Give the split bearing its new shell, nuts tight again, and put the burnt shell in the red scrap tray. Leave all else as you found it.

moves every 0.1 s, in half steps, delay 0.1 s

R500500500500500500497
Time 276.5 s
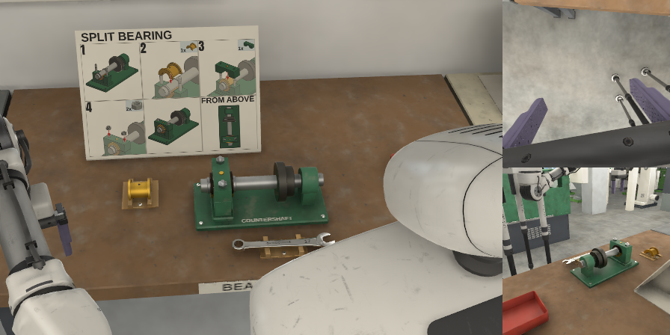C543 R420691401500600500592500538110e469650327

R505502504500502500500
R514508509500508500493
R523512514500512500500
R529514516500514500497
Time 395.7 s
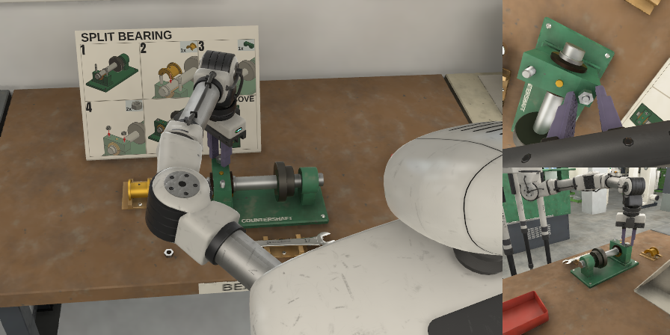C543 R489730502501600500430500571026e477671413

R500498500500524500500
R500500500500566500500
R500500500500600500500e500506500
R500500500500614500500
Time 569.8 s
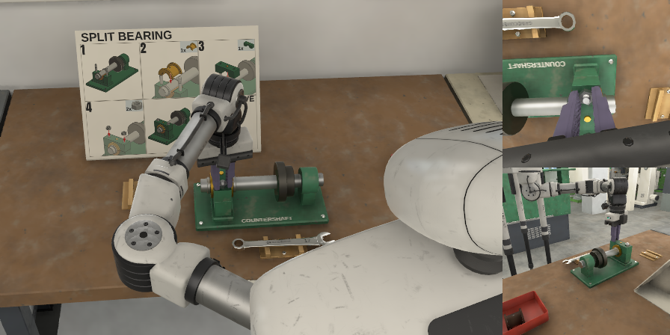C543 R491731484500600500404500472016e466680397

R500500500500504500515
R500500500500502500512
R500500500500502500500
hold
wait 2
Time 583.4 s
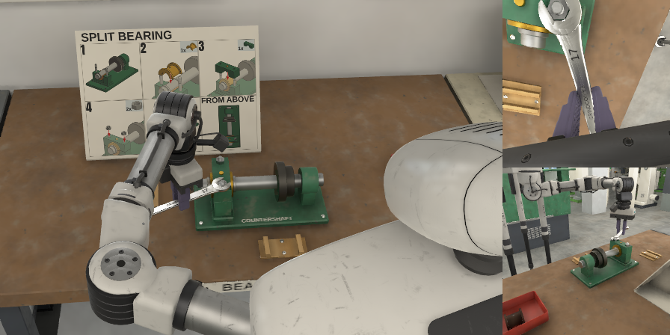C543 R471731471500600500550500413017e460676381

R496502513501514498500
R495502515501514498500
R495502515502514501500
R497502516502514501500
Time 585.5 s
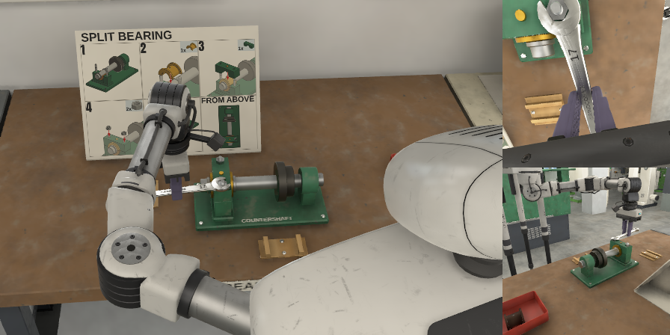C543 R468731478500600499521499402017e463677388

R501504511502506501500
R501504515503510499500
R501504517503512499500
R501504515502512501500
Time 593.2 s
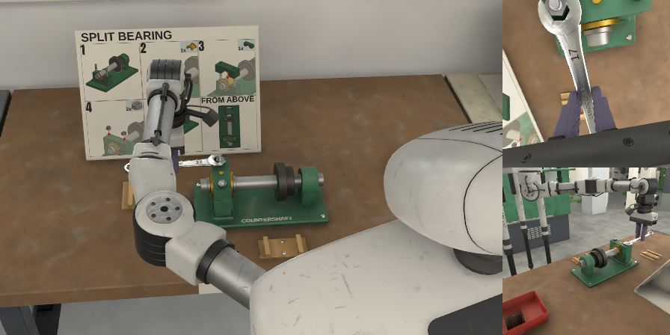C543 R465731497500600500515500401017e472678407

R504498501
hold
hold
R500500506500504500500
R501500511500510500500
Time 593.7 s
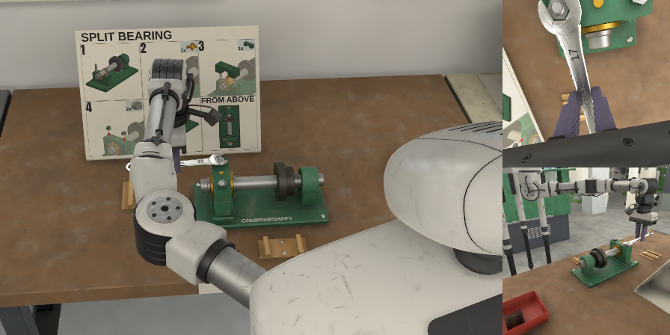C543 R466731498500600500516500401017e473678408

R500502513500512500500
R501502511500512500500
R502502513500514500500
R502502513500516500500
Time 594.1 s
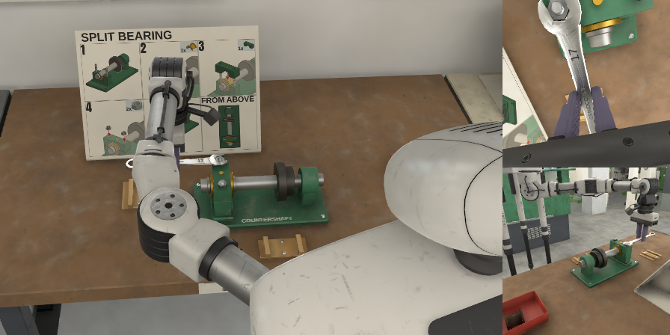C543 R465731499500600500509500400017e474678409

R502502513502516501500
R504502514502516501500
R503502516502516501500
R505502518500518500500
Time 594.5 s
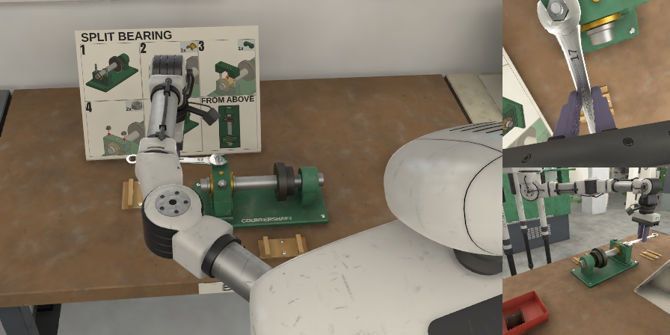C543 R465731501500600500499500400017e476679412

R505502518500518500500
R505504516500516500500e512494514
R505502516502516501500
R507502517502516501500
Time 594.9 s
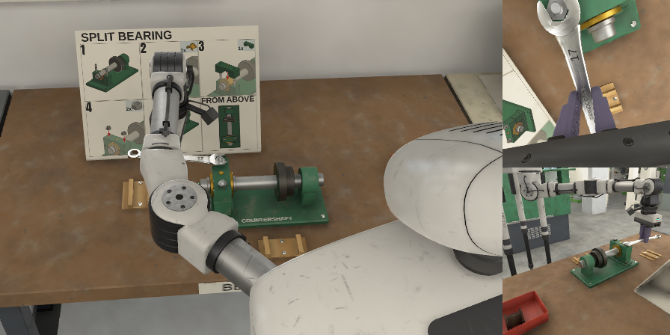C543 R465731504500600499490499401017e478678415

R507502517502516501500
R507504517500516500500
R509504518500518500500
R509504518502518501500
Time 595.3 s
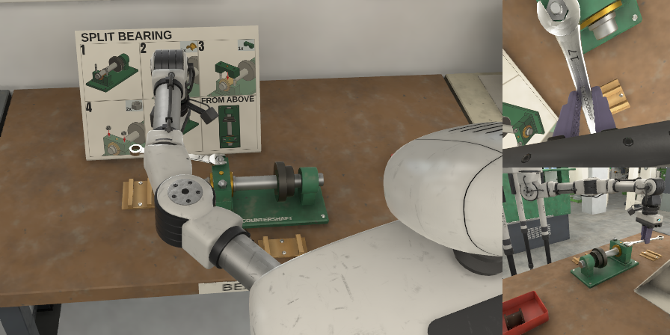C543 R466731506500600499481499402017e480678418

R509504518502518501500
R509504518502516501500
R509504518502518501500
R512504516502518501500
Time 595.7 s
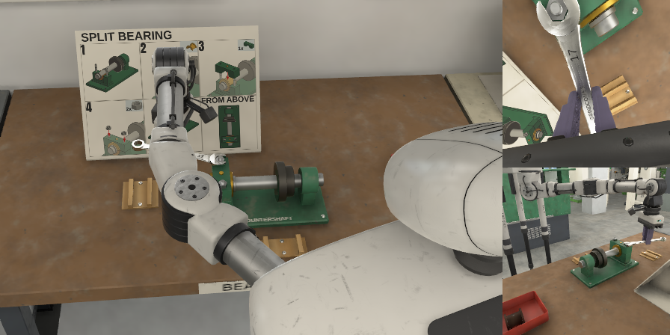C543 R466731508500600499472499404017e482678420

R512502516502518501500
R512502516502518501500
R510502514
hold
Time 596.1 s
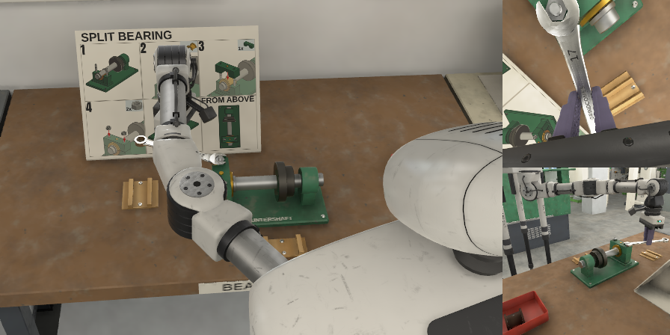C543 R466731510500600500464500407017e484678421

hold
R509504511501510498500
R512504514501514498500
R512502514500516500500
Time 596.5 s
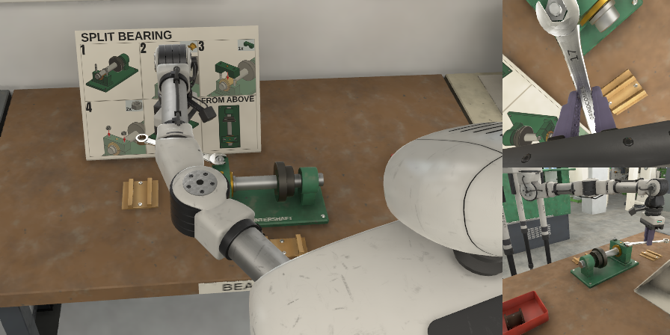C543 R467732510500600499461499408017e485679423

R512502514502514501500
R514502515502516501500
R514502515503516499500
R513502517503516499500
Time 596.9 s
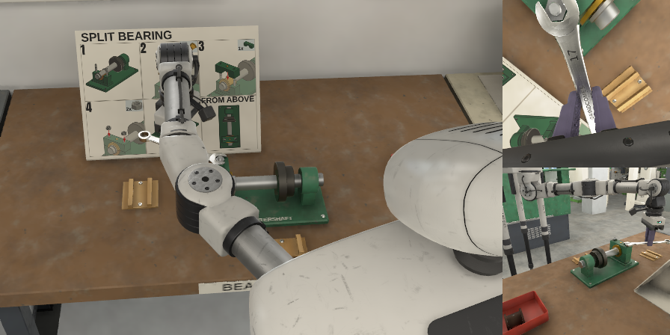C543 R467732512500600499455499411017e487679424

R514502515503516499500
hold
R511502510
hold
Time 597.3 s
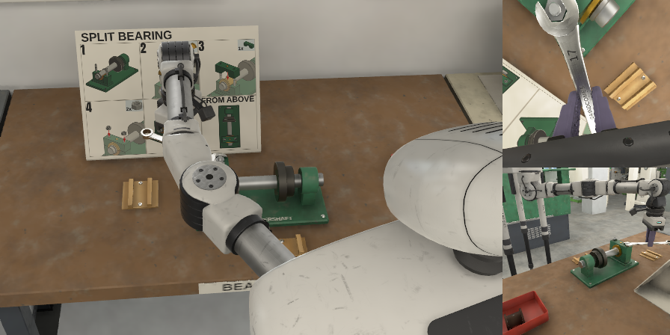C543 R468732513500600499451499413017e488679425

hold
R508502507503504499500
R507500504503500499500
R504500499503494499500
R503498497500492500500
R501498496500490500500
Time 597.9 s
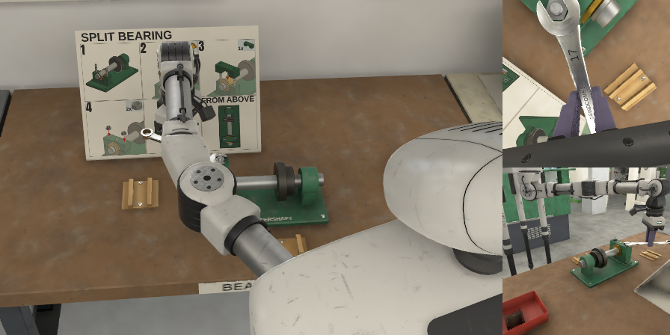C543 R468732512500600500454500411017e487679424

R499498496500490500500
R497498497501492498500
R496498501
R493500502
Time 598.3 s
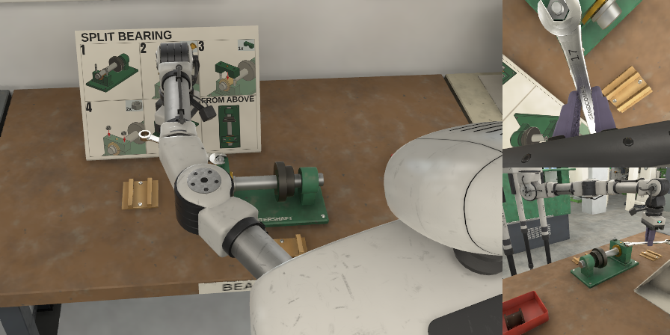C543 R467731512500600500458500409017e486679423

R491500503
R487500502
R484498503
R482498503
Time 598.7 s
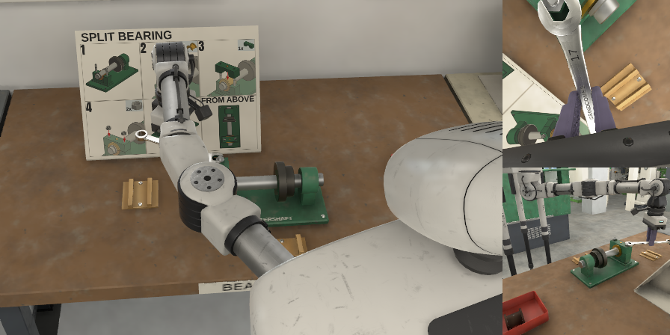C543 R465731512500600500458500409017e487679424

R482496503
R484492499
R484486497500498500500
R485482493500496500500
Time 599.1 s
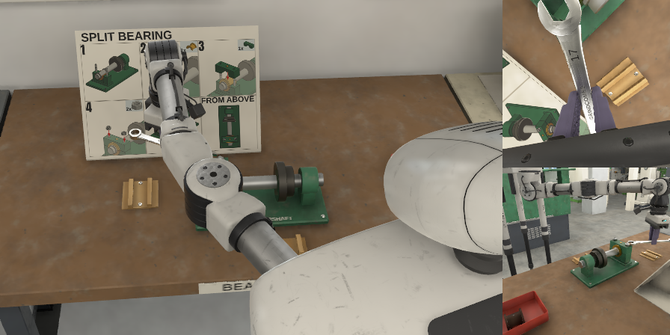C543 R461730512500600500459500409017e490678426

R488480492500496500500
R490482491500494500500
R494484492500494500500
R500486487500492500500
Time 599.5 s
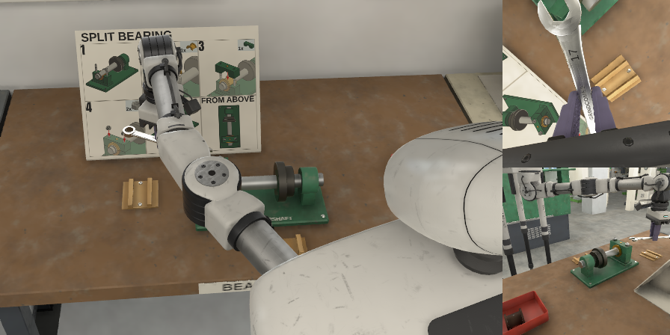C543 R459727511500600500462500408017e489677426

R506488481500490500500e468488469
R515488465500486500500
R523490449500484500500
R529490436500484500500
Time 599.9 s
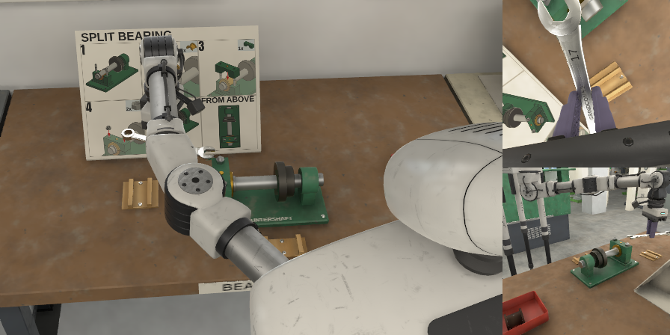C543 R461725506499600500469500405017e482675419

R533492429499482497500e442492420
R535494429499482497500
R535496429499482497500
R541498431499484497500e466496435
